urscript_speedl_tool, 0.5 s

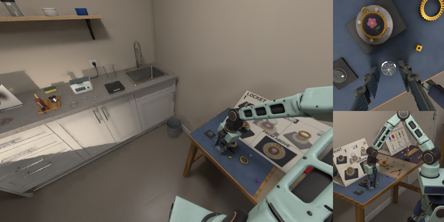R 334 638 366, 0 100 0, 30 0 -95, 43. Base. Camera 665, 0 67 74, 100 0 0

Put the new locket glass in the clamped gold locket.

speedl(in_tool([0.008, -0.073, -0.071, 0.00, 0.00, 0.00]), a=5)
rq_move(175)
set_base([0.000, 0.000, 0.000])
